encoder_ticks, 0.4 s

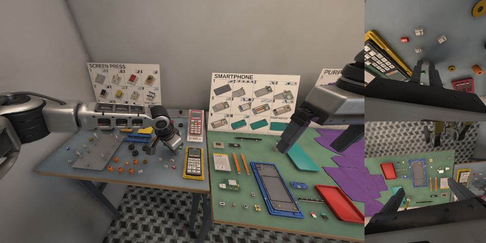R joints 104 73 -70 129 -64 112 -118, 289 -277 250, 0 0 -100, 0 100 0, 110. L joints 90 22 -106 93 83 -61 25, 475 21 19, 16 -18 -97, 75 67 0, 19. Torso joints 405. Base. Camera 127 -3 442, 80 -3 -60, -3 -100 0
3231,2878,1253,3517,1318,3327,707,110,3068,2297,843,3104,2990,1354,2337,19,405,0,0,2048

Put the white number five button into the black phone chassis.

3231,2878,1253,3517,1318,3327,707,110,3066,2296,842,3103,2987,1356,2337,19,405,0,0,2048
